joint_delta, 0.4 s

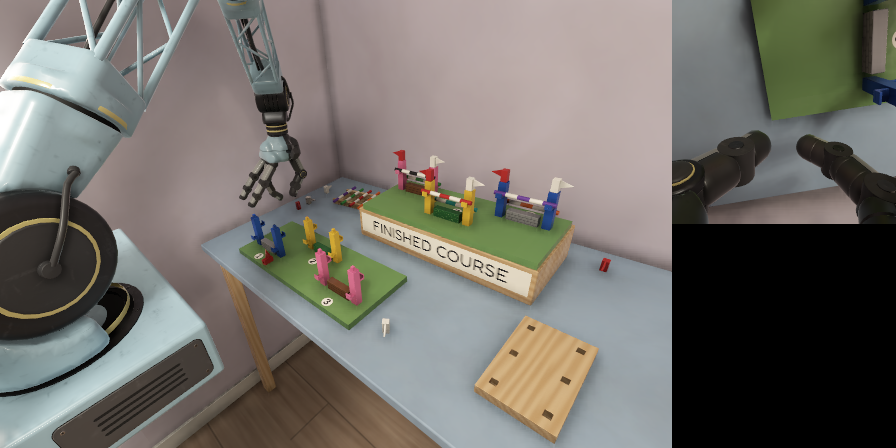R joints -18 45 21 97 -17 45 -122, 626 394 131, -7 1 -100, -98 20 7, 21, tips 0 -23 176, 30 118 163, 0 21 178, -30 122 159. Torso joints 500. Base. Camera 114 -432 544, 56 66 -50, 72 -69 -12

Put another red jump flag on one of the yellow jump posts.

R445618472314498549559501t500500500i500506495m500500500r500502498
